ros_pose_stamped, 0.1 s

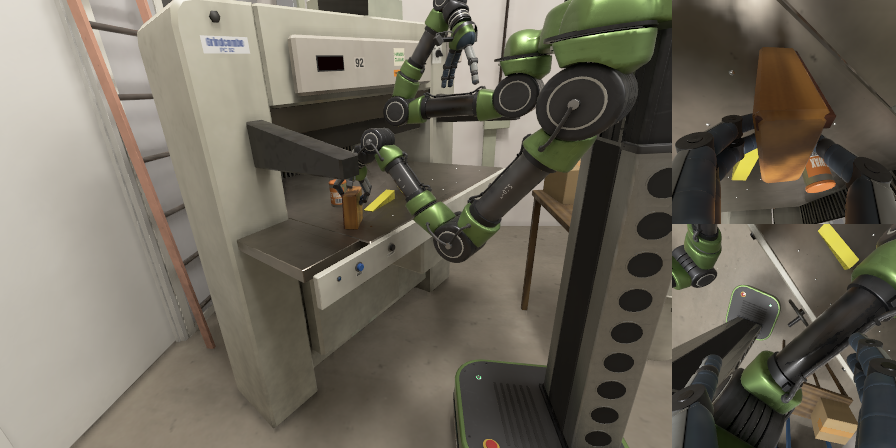R 243 -239 1319, 1 1 -100, 46 -89 0, 126, tips 0 -75 146, 12 74 147, -12 74 147. L 582 -124 997, 17 -39 -91, 98 0 18, 40, tips 0 27 144, 12 -30 146, -12 -29 146. Camera 343 890 1314, 27 -89 -36, -96 -25 -11
right_pose: {position: {x: 0.2433, y: -0.2390, z: 1.3194}, orientation: {x: -0.971, y: -0.238, z: -0.007, w: 0.003}}
right_gripper: {position: 0.1261}
right_thumb: {thumb_x: 0.0000, thumb_y: -0.0748, thumb_z: 0.1456}
right_index: {index_x: 0.0115, index_y: 0.0736, index_z: 0.1468}
right_middle: {middle_x: -0.0115, middle_y: 0.0736, middle_z: 0.1468}
left_pose: {position: {x: 0.5816, y: -0.1243, z: 0.9966}, orientation: {x: 0.702, y: 0.679, z: -0.074, w: 0.203}}
left_gripper: {position: 0.0396}
left_thumb: {thumb_x: 0.0000, thumb_y: 0.0270, thumb_z: 0.1438}
left_index: {index_x: 0.0115, index_y: -0.0305, index_z: 0.1464}
left_middle: {middle_x: -0.0115, middle_y: -0.0290, middle_z: 0.1462}

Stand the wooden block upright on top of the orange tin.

right_pose: {position: {x: 0.2431, y: -0.2389, z: 1.3195}, orientation: {x: -0.971, y: -0.238, z: -0.007, w: 0.002}}
left_pose: {position: {x: 0.5849, y: -0.1295, z: 1.0184}, orientation: {x: 0.702, y: 0.678, z: -0.073, w: 0.205}}
left_gripper: {position: 0.0248}
left_thumb: {thumb_x: 0.0000, thumb_y: -0.0007, thumb_z: 0.1330}
left_index: {index_x: 0.0115, index_y: -0.0026, index_z: 0.1374}
left_middle: {middle_x: -0.0115, middle_y: -0.0040, middle_z: 0.1381}
